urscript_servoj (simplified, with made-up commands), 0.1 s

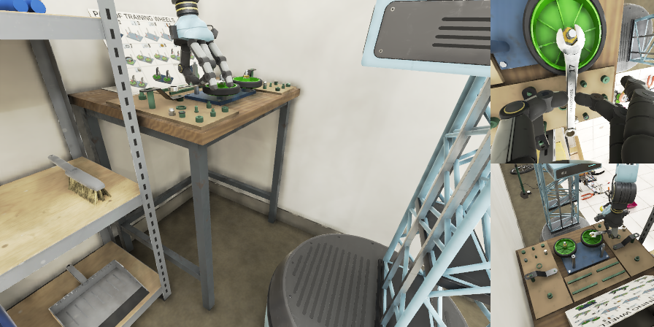R joints -25 44 -33 112 35 47 163, 618 2 874, -19 4 -98, -96 22 20, 9, tips 0 -19 158, 30 95 176, 0 14 161, -30 95 176. Torso joints 525. Base. Camera 149 586 1012, 40 -78 -49, -88 -48 3
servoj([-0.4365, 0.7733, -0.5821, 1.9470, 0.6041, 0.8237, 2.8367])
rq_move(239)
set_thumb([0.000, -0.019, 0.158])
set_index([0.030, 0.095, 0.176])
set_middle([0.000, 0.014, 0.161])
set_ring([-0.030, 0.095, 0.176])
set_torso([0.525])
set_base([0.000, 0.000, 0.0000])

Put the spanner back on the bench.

servoj([-0.4572, 0.7985, -0.6271, 1.9317, 0.6626, 0.8523, 2.8536])
rq_move(255)
set_thumb([0.000, -0.011, 0.154])
set_middle([0.000, 0.000, 0.152])
set_torso([0.526])
set_base([0.000, 0.000, -0.0001])
